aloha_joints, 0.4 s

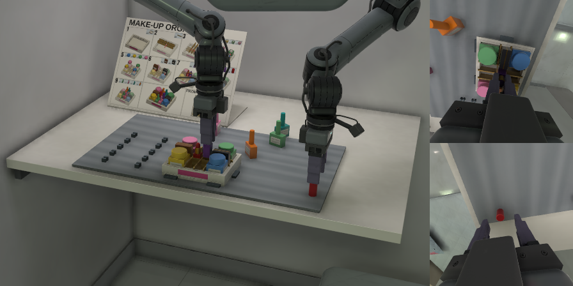R joints 48 29 -132 123 -49 -63 111, 59 -155 69, 0 0 -100, 89 -45 0, 56. L joints 67 18 -123 115 -61 -37 67, 215 88 102, 0 0 -100, -89 46 0, 13. Torso joints 585. Base. Camera -1319 312 767, 90 -14 -40, -14 -99 3
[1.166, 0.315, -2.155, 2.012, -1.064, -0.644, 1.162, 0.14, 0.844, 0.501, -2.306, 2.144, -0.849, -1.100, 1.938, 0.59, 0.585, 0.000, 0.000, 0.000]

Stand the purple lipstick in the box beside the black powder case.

[1.147, 0.315, -2.163, 1.983, -1.035, -0.652, 1.128, 0.09, 0.844, 0.501, -2.306, 2.144, -0.848, -1.100, 1.938, 0.59, 0.585, 0.000, 0.000, 0.000]
